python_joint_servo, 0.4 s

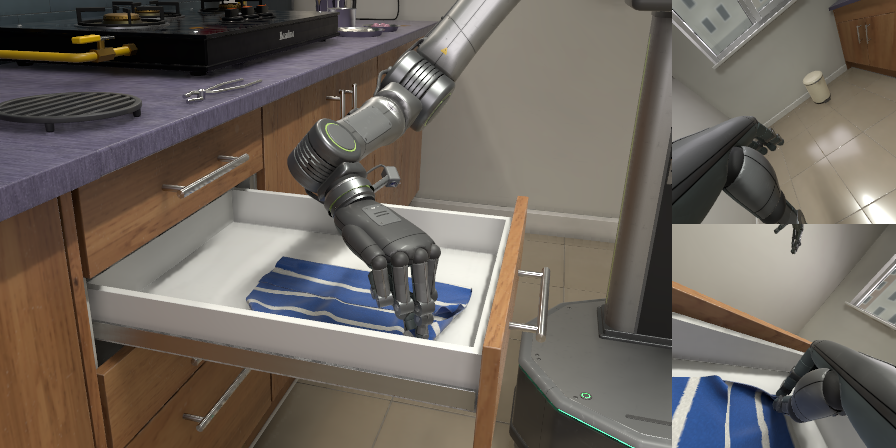R joints 14 35 72 83 -65 -72, 616 -408 596, 16 22 -96, 57 78 28, 0, tips 18 48 149, 20 64 150, 8 52 86, -11 48 77, -25 46 70. L joints 45 19 103 16 -109 16, 729 265 913, 0 0 -100, -100 0 0, 114, tips 18 13 147, 25 -124 148, 5 -125 149, -15 -125 145, -33 -123 122. Torso joints 624. Camera 1328 -280 998, -89 -29 -35, -31 95 1
right.servo_j([0.245, 0.603, 1.258, 1.457, -1.137, -1.259])
right.gripper.move(0.000)
right.move_thumb(0.018, 0.048, 0.149)
right.move_index(0.020, 0.064, 0.150)
right.move_middle(0.008, 0.052, 0.086)
right.move_ring(-0.011, 0.048, 0.077)
right.move_little(-0.025, 0.046, 0.070)
left.servo_j([0.783, 0.334, 1.796, 0.286, -1.898, 0.274])
left.gripper.move(0.114)
left.move_thumb(0.018, 0.013, 0.147)
left.move_index(0.025, -0.124, 0.148)
left.move_middle(0.005, -0.125, 0.149)
left.move_ring(-0.015, -0.125, 0.145)
left.move_little(-0.033, -0.123, 0.122)
torso.move(0.624)

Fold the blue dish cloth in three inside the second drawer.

right.servo_j([0.221, 0.613, 1.302, 1.451, -1.117, -1.215])
right.move_thumb(0.019, 0.063, 0.144)
right.move_index(0.021, 0.050, 0.145)
right.move_middle(0.008, 0.052, 0.080)
right.move_ring(-0.011, 0.048, 0.072)
right.move_little(-0.024, 0.048, 0.066)
left.servo_j([0.783, 0.334, 1.797, 0.286, -1.899, 0.274])
